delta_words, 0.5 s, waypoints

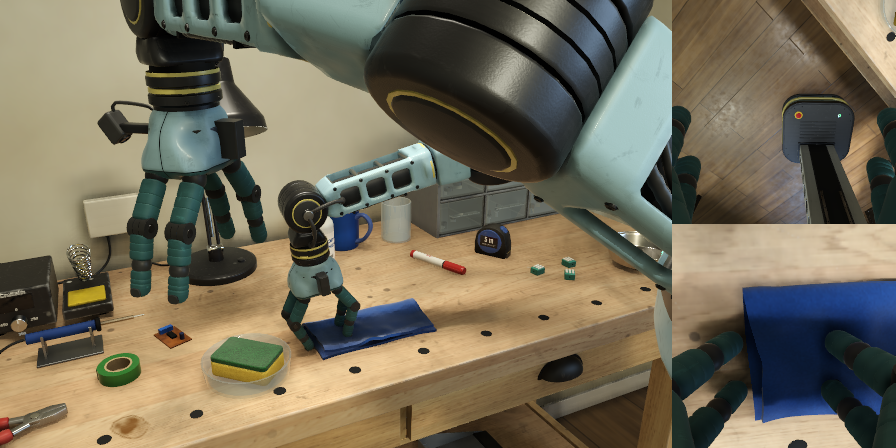R -37 503 848, 10 99 4, 93 -11 36, 50, tips 19 -33 131, 19 33 131, -19 33 131, -19 -33 131. L -126 209 492, 0 100 0, 38 0 93, 112, tips 19 66 131, 19 -66 131, -19 -66 131, -19 66 131. Camera 524, -1 35 94, 100 3 0

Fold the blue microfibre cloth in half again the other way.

R down 4 tipaway 0 close 6t500504499i500494499m500494498r500506499 L right 0
